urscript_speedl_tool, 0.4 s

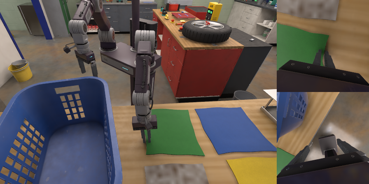R -281 462 729, 0 100 0, -76 0 65, 110. L 49 654 424, 12 99 -11, -99 12 0, 14. Camera 1570, 1 63 78, 100 -1 0

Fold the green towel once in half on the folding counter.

speedl(in_tool([0.000, 0.001, 0.000, 0.00, 0.00, 0.00]), a=5) # right
rq_move(0) # right
speedl(in_tool([0.000, -0.016, -0.004, -0.17, 0.01, -0.02]), a=5) # left
rq_move(241) # left
